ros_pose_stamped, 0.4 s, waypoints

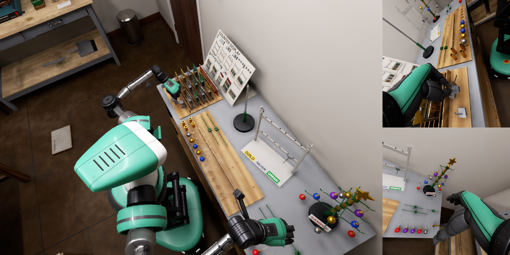R 506 -309 433, 0 0 -100, 100 0 0, 96, tips 15 -12 123, 21 106 124, 4 106 125, -13 107 122, -28 104 102. L 206 565 101, 4 2 -100, -71 70 -2, 0, tips 15 -39 124, 16 -54 126, 6 -44 68, -9 -41 61, -21 -40 55. Base. Camera 354 -392 1301, -5 51 -86, 98 -12 -13
right_pose: {position: {x: 0.5060, y: -0.3091, z: 0.4335}, orientation: {x: 0.707, y: 0.707, z: 0.000, w: 0.001}}
right_gripper: {position: 0.0960}
right_thumb: {thumb_x: 0.0149, thumb_y: -0.0120, thumb_z: 0.1231}
right_index: {index_x: 0.0211, index_y: 0.1056, index_z: 0.1242}
right_middle: {middle_x: 0.0039, middle_y: 0.1063, middle_z: 0.1253}
right_ring: {ring_x: -0.0125, ring_y: 0.1067, ring_z: 0.1216}
right_little: {little_x: -0.0282, little_y: 0.1044, little_z: 0.1022}
left_pose: {position: {x: 0.2059, y: 0.5651, z: 0.1008}, orientation: {x: -0.388, y: 0.922, z: 0.000, w: 0.020}}
left_gripper: {position: 0.0000}
left_thumb: {thumb_x: 0.0151, thumb_y: -0.0388, thumb_z: 0.1240}
left_index: {index_x: 0.0162, index_y: -0.0539, index_z: 0.1259}
left_middle: {middle_x: 0.0063, middle_y: -0.0437, middle_z: 0.0684}
left_ring: {ring_x: -0.0095, ring_y: -0.0411, ring_z: 0.0606}
left_little: {little_x: -0.0212, little_y: -0.0401, little_z: 0.0548}
base: {forward: 0.0000, left: 0.0000, turn_left: 0.000}

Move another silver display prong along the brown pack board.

right_pose: {position: {x: 0.5061, y: -0.3093, z: 0.4334}, orientation: {x: 0.707, y: 0.707, z: 0.001, w: 0.000}}
left_pose: {position: {x: 0.2007, y: 0.5931, z: 0.1247}, orientation: {x: -0.579, y: 0.815, z: 0.003, w: 0.018}}
left_thumb: {thumb_x: 0.0151, thumb_y: -0.0437, thumb_z: 0.1232}
left_index: {index_x: 0.0175, index_y: -0.0502, index_z: 0.1241}
left_middle: {middle_x: 0.0062, middle_y: -0.0437, middle_z: 0.0687}
left_ring: {ring_x: -0.0096, ring_y: -0.0408, ring_z: 0.0612}
left_little: {little_x: -0.0209, little_y: -0.0401, little_z: 0.0547}
